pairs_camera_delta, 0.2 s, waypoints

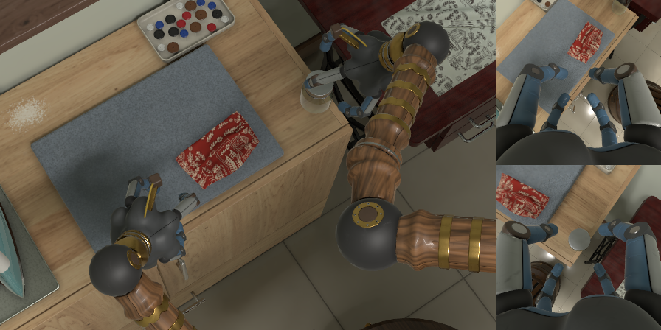R 183 -185 1716, -48 11 87, 83 -27 49, 108, tips 0 -64 179, 64 0 179, 0 64 179, -64 0 179. L -157 83 1561, 18 -29 94, 85 -43 -30, 63, tips 0 41 179, 40 0 179, 0 -41 179, -41 0 179. Camera 1713, 2 -33 -94

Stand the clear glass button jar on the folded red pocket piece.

R: position x=-4 y=+3 z=+17 rotation rx=+0.2 ry=-0.5 rz=-0.3 grip=+1 thumb thumb_x=+0 thumb_y=+0 thumb_z=+0 index index_x=+0 index_y=+0 index_z=+0 middle middle_x=+0 middle_y=+0 middle_z=+0 ring ring_x=+0 ring_y=+0 ring_z=+0 | L: position x=+0 y=+0 z=+0 rotation rx=+0.0 ry=+0.0 rz=+0.2 grip=+1 thumb thumb_x=+0 thumb_y=+0 thumb_z=+0 index index_x=+0 index_y=+0 index_z=+0 middle middle_x=+0 middle_y=+0 middle_z=+0 ring ring_x=+0 ring_y=+0 ring_z=+0
